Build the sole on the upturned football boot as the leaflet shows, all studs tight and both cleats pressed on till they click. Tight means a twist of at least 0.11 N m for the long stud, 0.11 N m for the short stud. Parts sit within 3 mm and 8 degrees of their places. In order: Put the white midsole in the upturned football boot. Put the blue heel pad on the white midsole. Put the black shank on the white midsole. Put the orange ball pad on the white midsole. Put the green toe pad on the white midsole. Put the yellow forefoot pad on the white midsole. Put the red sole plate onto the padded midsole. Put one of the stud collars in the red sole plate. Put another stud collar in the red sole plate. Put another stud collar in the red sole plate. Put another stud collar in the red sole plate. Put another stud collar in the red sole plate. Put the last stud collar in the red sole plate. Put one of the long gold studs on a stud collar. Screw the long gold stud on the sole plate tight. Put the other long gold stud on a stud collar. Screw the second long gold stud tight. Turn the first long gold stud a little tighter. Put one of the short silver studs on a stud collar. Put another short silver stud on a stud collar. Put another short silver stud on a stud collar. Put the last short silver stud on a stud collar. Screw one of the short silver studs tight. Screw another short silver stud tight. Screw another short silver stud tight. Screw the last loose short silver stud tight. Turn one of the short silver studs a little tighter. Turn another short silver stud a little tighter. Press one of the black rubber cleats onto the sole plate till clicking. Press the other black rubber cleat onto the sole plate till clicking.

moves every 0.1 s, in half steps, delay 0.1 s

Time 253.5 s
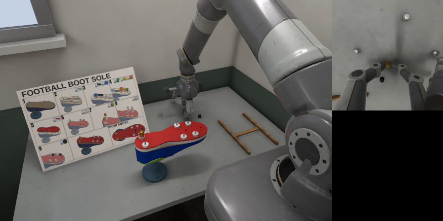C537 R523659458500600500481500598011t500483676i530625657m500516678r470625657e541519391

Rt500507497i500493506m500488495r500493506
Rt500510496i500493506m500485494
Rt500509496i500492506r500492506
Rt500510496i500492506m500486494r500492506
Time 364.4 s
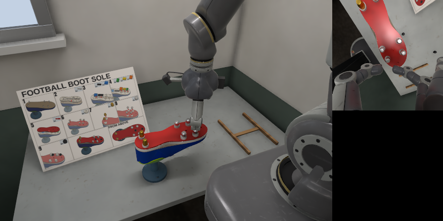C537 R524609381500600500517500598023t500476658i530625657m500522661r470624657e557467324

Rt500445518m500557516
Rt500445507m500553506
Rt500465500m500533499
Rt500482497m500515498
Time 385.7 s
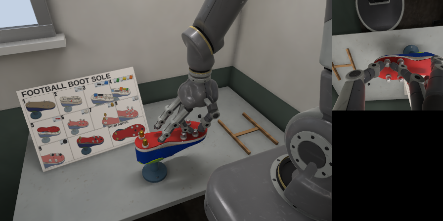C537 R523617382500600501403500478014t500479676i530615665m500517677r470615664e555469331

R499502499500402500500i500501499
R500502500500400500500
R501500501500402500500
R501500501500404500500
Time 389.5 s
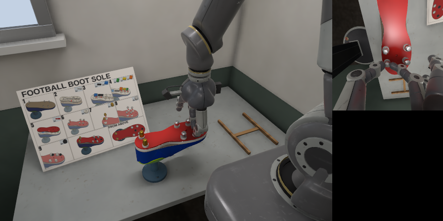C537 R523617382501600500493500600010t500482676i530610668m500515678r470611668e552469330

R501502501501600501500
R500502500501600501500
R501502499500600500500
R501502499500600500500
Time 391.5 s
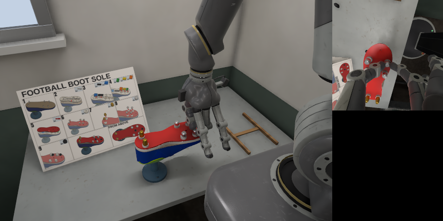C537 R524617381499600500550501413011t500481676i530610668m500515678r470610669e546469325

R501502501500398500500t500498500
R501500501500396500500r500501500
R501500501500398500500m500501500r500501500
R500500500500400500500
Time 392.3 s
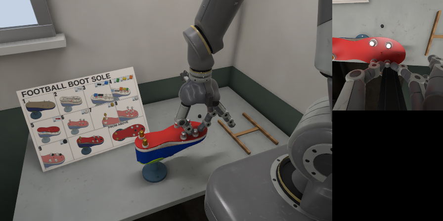C537 R524617382500600499589500545015t500480676i530610668m500518678r470611668e549469328

R500500500500400500500r500499500
R500500500500400500500i500502499r500502498
R500500500500400500500i500507495r500508494
R500500500500400500500i500507495r500507495
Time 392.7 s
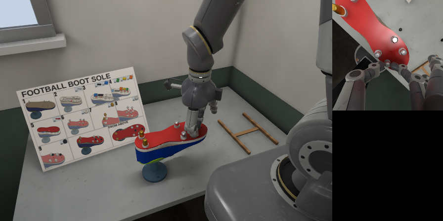C537 R524617382500600500533500595015t500480676i530610668m500518678r470610668e551469329

R497500500500400500500i500506496r500506496
R497500500499400499500i500504497r500503498
R500500500499400499500i500503498r500503497
R500500500500400500500i500502498r500502498
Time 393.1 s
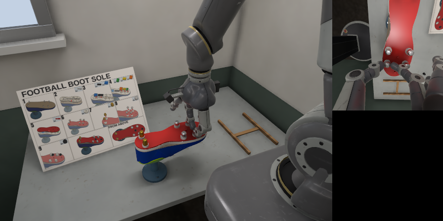C537 R523617382501600500457500590015t500479676i530618662m500518678r470619662e552469330

R500500500500400500500
R500500500500400500500
R500500500500400500500
R501500499500400500500
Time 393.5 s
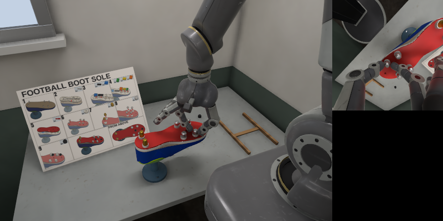C537 R523617381501600501410500544016t500479676i530620661m500518678r470620661e554469331

R501500499500400500500
R500500500500402500500
R500502497500404500500m500502501
R502502496500402500500m500503501
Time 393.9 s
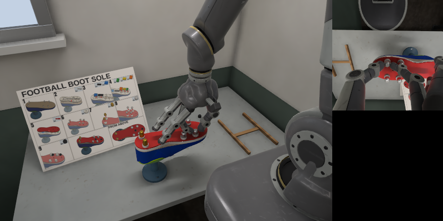C537 R523617382500600501408500460014t500479676i530620660m500516677r470621660e556469331

R501500499500400500500
R501500501500402500500m500501500
R500500503500404500500
R500500500500422500500
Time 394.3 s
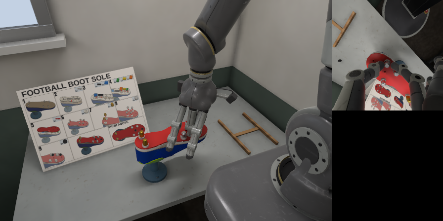C537 R524617381499600501461500408017t500479676i530620660m500519678r470621660e558469332

R500500500500460500500
hold
hold
Rt500504500i500505496m500497500r500504496
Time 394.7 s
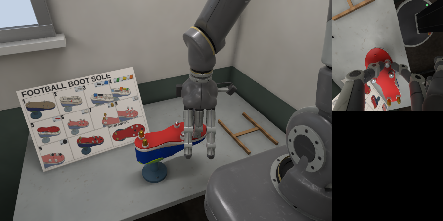C537 R524617381499600500497500400017t500479676i530620660m500519678r470621660e558469333

Rt500506500m500495500
Rt500502500m500495500
Rm500499500
Rt500505498i500498501m500494497r500499501
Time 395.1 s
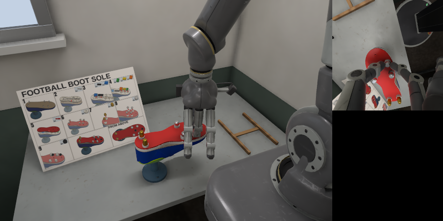C537 R524617382499600500496500400013t500481677i530625657m500516679r470624657e558469333

Rt500509496i500493506m500489495r500496504
Rt500511496i500493506m500485494r500493506
R501500499500502500500t500511496i500492506r500492506
R501500499500506500500i500492506r500492506
R500500500500516500500i500492506m500487495r500492506
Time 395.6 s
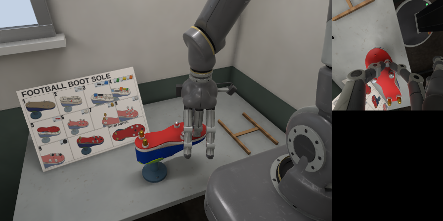C537 R524617381499600500495500400010t500482676i530617663m500515678r470618662e558469333

R500500500500532500500i500492505r500492505
R499500499500558500500i500492505r500492505
R499500499499584499500i500492505r500492505
R500500500499596499500t500508497i500492505m500489496r500492505
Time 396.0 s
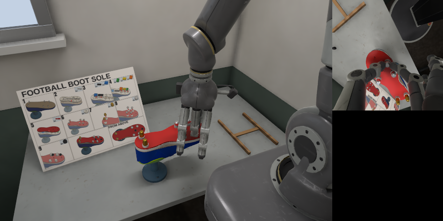C537 R524617382499600501477500403009t500482676i530609669m500515678r470610668e558469332

R500502500500600500500t500505498i500494503m500495498
R500500500500600500500i500501499r500500501
R500500500500598500500i500506497r500505497
R500502500500598500500i500508496m500493497r500506496
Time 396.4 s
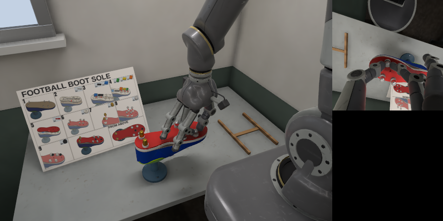C537 R524617382500600501412500452010t500482676i530600674m500515678r470602673e556469332

R500500500500598500500i500506497r500505497
R500500500500600500500i500503498r500504498
R499502501500600500500m500493498
R499502501500600500500i500502499r500501499
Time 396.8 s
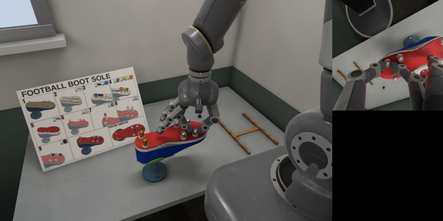C537 R524617382501600501403500525010t500482676i530609669m500515678r470609669e555469331

R500502500500602500500
R500502500500600500500
R500502500500600500500i500503498
R501500501500600500500
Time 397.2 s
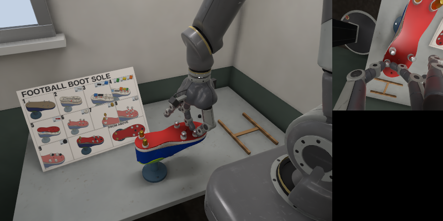C537 R523617382501600500449501586010t500482676i530611668m500515678r470610668e553469331

R501500501500600500500i500504497
R500502500500600500500
R500502500500602500500
R500500500500602500500
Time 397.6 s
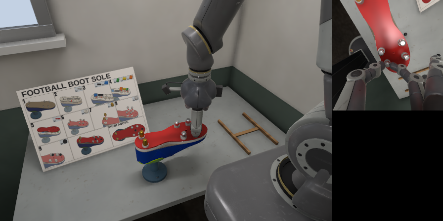C537 R524617382501600499513501599010t500482676i530614666m500515678r470610668e552469330

R501500499501600499500
R501502499501600499500
R501502499500600500500
R501502499500602500500e486500491
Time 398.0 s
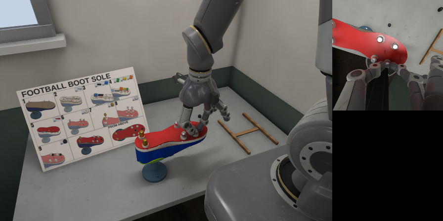C537 R524617382500600499579500561010t500482676i530616665m500515678r470610668e550469329

R501502499500602500500
R501502499500600500500
R501502499500600500500
R499502499500600500500
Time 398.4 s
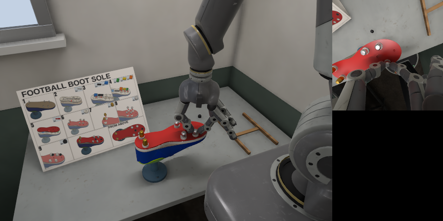C537 R524617382499600499598500478010t500482676i530616665m500515678r470610668e548469327

R499502499501600499500
R500502500500602500500
R500502500500586500500
R500502500499544499500
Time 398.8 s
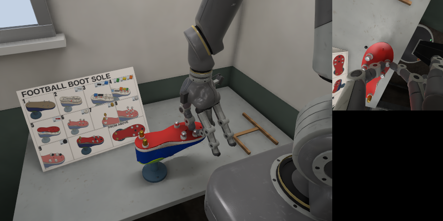C537 R524617382499600500562501422010t500482676i530616665m500515678r470610668e546469326

hold
R500502500500500500500
hold
hold
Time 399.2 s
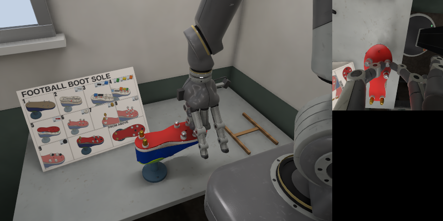C537 R524617382499600500536500407010t500482676i530616665m500515678r470610668e545469325

R501502499500478500500t500503499m500496498
R501502499500456500500t500501500m500499500
R501502499500430500500t500499500m500501500
R500502500500408500500t500498500m500503500
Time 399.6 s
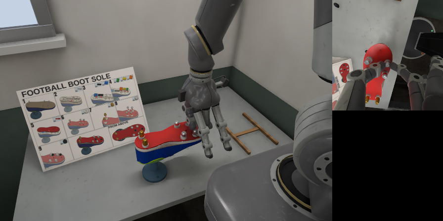C537 R524617382499600500546500411010t500482676i530616665m500515678r470610668e546469326

R501502501500398500500
R501502499500396500500
R501500499500398500500
R500498500500398500500
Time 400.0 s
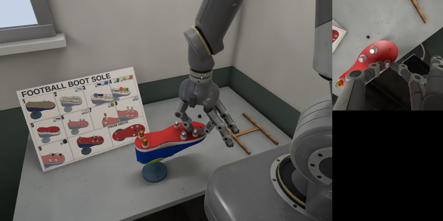C537 R524617382500600500595500469015t500479676i530616665m500518678r470610668e548469327

R500500503500400500500
R500500503500400500500
R499500499500400500500
R499500499500400500500
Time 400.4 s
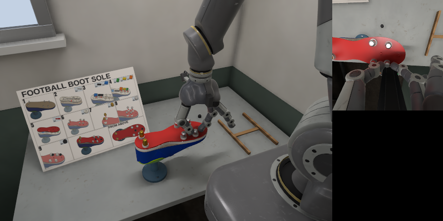C537 R524617382500600500593500536015t500480676i530616665m500518678r470610668e549469328

R500500500500400500500t500499500
R500500503499400499500t500500499
R500502500499400499500t500500499
R499502499500400500500t500501500i500502498r500504497
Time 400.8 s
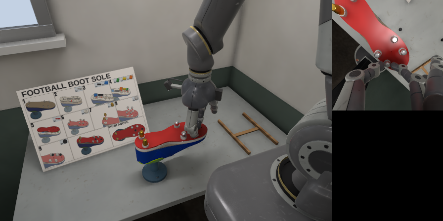C537 R524617382500600500542500591016t500480676i530616665m500518678r470610668e551469329

R499500499500398500500t500500501
R500498500500398500500
R500500500500400500500
R500500500500400500500
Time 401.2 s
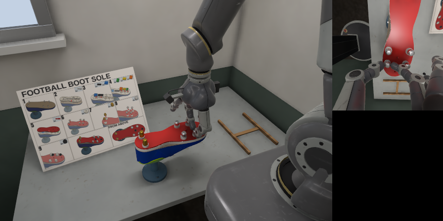C537 R523617382501600500457500590016t500480676i530617663m500518678r470614665e553469330

R500500500500400500500i500501500
R500500500500400500500
R501500499499400499500
R500500500499400499500
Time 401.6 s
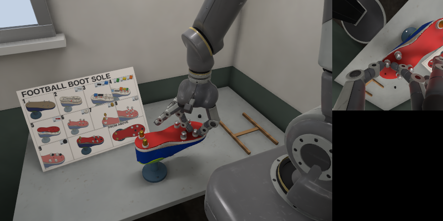C537 R523617381500600501406500534016t500479676i530619662m500518678r470614665e554469331

R500500500500400500500r500501499
R499500499500400500500i500501499r500503498
R500502494500400500500m500502501
R500502494500400500500m500503502
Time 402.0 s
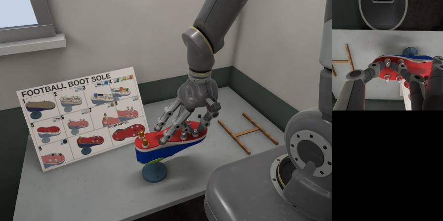C537 R523617382500600501409500459013t500479676i530618663m500516677r470615664e556469332

R500500500500400500500m500502501
R501500501500400500500
R500502500500400500500t500500499
R501502499500426500500
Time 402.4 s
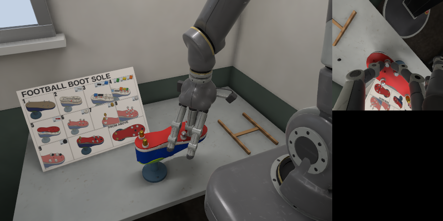C537 R524617381499600501463500407016t500479676i530619662m500519678r470617663e558469333

R500500500500468500500
R500500500500494500500
Rt500501500
Rt500499500i500504497m500498500r500507495
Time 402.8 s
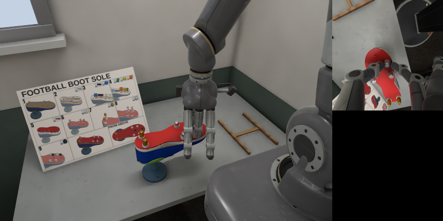C537 R524617381499600500496500400017t500479675i530619662m500519678r470617663e558469333

Ri500505495m500494499r500508494
Rm500494500
Rm500495500
Rt500502499i500501499m500497498
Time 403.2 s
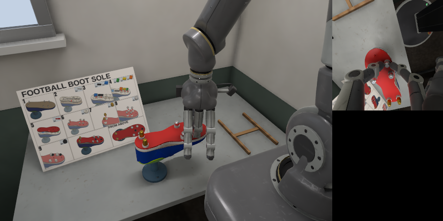C537 R524617381499600500496500400014t500478676i530623658m500515679r470624657e558469333

Rt500506498i500497503m500491496r500497502
Rt500509497i500494505m500486493r500493506
Ri500492506r500491508
R501498501500502500500i500492506r500492506
R501500501500514500500t500508498i500492506r500494505
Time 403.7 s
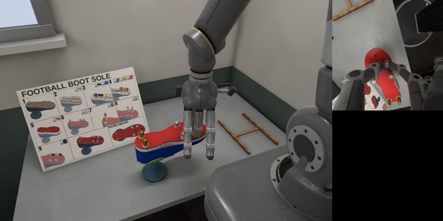C537 R524617381499600500496500400011t500480675i530619661m500514677r470616664e558469333

R499500501500528500500i500492505r500494504
R499500501500552500500i500492505
R499500501500580500500i500492505r500498501
R499500501500596500500i500493504r500502499
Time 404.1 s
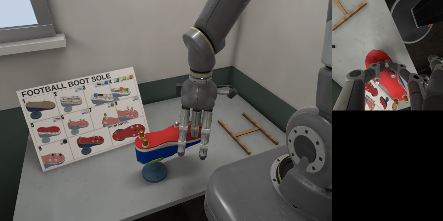C537 R524617381499600500473500404010t500481675i530609668m500514677r470606671e558469333

R500500500500600500500i500493504
R500500500500600500500t500507497i500493504
R500500500500602500500
R501500501500602500500i500494503m500487495
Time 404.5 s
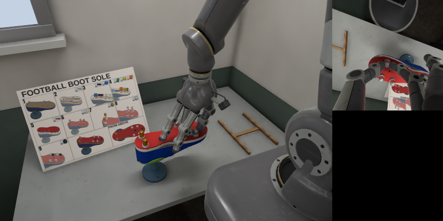C537 R523617381500600501414500448010t500481675i530601673m500514677r470606672e556469332

R501500501500600500500t500506498m500489496
R501500501497600500500t500501500i500501500m500495499r500504497
R501500501499602501500i500507497r500506496
R500502500500602500500i500510495r500507495
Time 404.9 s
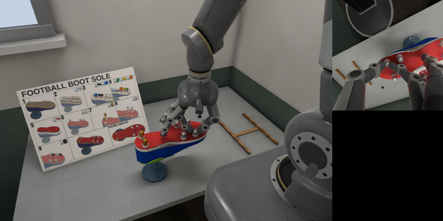C537 R523617382500600501401500513009t500482675i530596675m500514677r470607671e555469331

R501502499500600500500t500502499i500509495r500508494
R501502499500600500500i500507496
R503502500500600500500r500505496
R501502499500602500500
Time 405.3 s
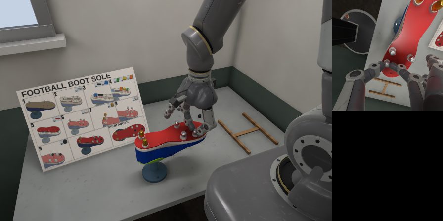C537 R523617382500600500447500585010t500481675i530607670m500514678r470612668e553469330

R501502499500602500500
R503500497500600500500t500503500i500502499m500494498
R503500497500600500500
R501502499500600500500
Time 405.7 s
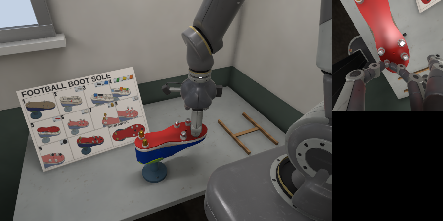C537 R524617382500600500522500598009t500481675i530609669m500513678r470612668e552469330

R500502497500600500500
R500502497500600500500
R500504497500602500500e485502495
R500504497500602500500
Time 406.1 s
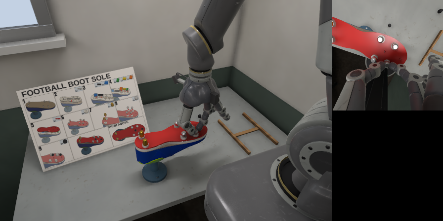C537 R524617382500600500584500555009t500482675i530611668m500514678r470612668e550469329

R500502497500600500500
R500502497500600500500
R500504497500600500500
R500504500500600500500
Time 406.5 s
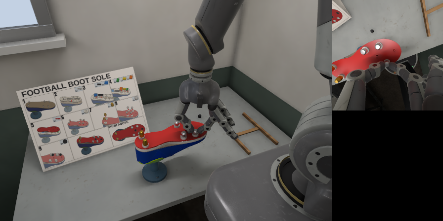C537 R524617381500600499599500490009t500482676i530611668m500513678r470612668e548469327

R500504500500602500500
R500504500500602500500
R500504500500588500500
R500504500500548500500
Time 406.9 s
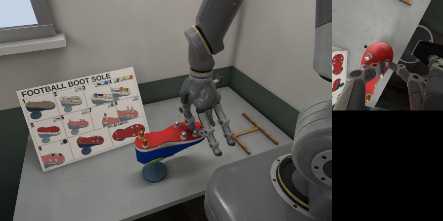C537 R524617381499600500556500417008t500481676i530611668m500513677r470612668e546469326

R500504500500514500500
hold
hold
R500500500500500500500
hold
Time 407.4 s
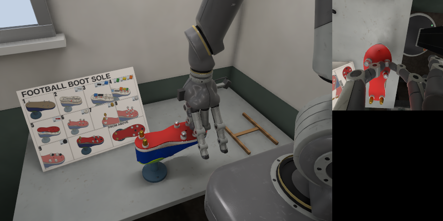C537 R524617381499600500536500407008t500481676i530611668m500513677r470612668e546469325

hold
hold
R500500500500500500500
hold
Rt500505498
hold
R500500500
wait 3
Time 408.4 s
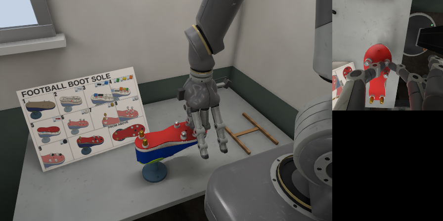C537 R524616381499600500536500407007t500482675i530611668m500512677r470612668e546469325

Rm500496499r500505496
Rt500502499m500498499r500502498
Rt500499500m500501500r500501500
Rt500498500m500502500
Rt500497500m500503500
Rr500501500
Rt500498500r500498502
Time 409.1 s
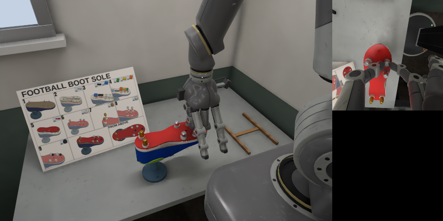C537 R524617381499600500536500407012t500479675i530611668m500514677r470612667e546469325

Rr500498501
Rt500501500i500506496m500503500r500505496
R501492501500496500500t500501500i500510493r500510492
R500480503500490500500t500500501i500510492m500503500r500512491
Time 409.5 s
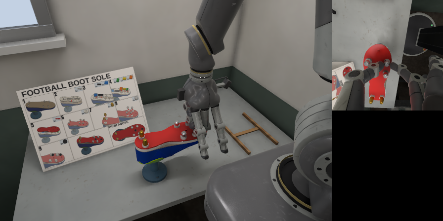C537 R524616381499600500536500407015t500479675i530614666m500516677r470613666e546469325

R500478503500464500500m500502501r500508493
R500486506501430499500i500505496r500505495
R498494507501410499500r500503497
R497498506499404499500i500505496
